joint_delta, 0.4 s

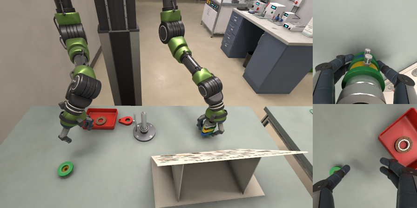R joints -11 3 85 -43 -75 -118, 497 -230 943, -11 -16 -98, -67 74 -5, 69, tips 0 -44 145, 12 43 146, -12 42 147. L joints 15 10 66 -14 -38 -152, 561 357 879, 3 -7 -100, 83 56 -1, 49, tips 0 33 145, 12 -33 146, -12 -34 146. Torso joints 842. Base. Camera 919 -17 1482, -68 19 -70, 24 97 4

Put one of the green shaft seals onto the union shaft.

R572588401578686167501t500500500i500500500m500500500 L500499503501498499485t500484496i500512498m500513497 B500500500
